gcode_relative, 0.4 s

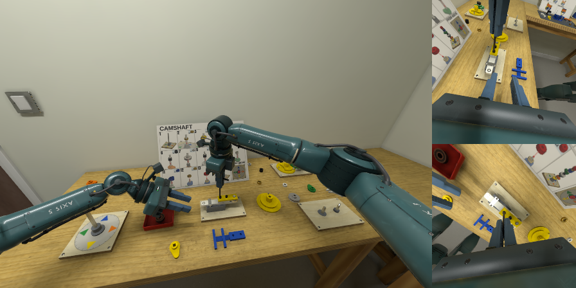R 509 -21 959, 0 -1 -100, 89 -45 1, 4. L 452 90 923, 11 -84 -53, -99 -14 0, 30. Base. Camera 120 -1 1315, 89 -1 -46, -1 -100 0

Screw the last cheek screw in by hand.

T1 G91 G1 X0.0 Y-0.6 Z0.0 A0.2 B0.4 C-6.9 S0.4
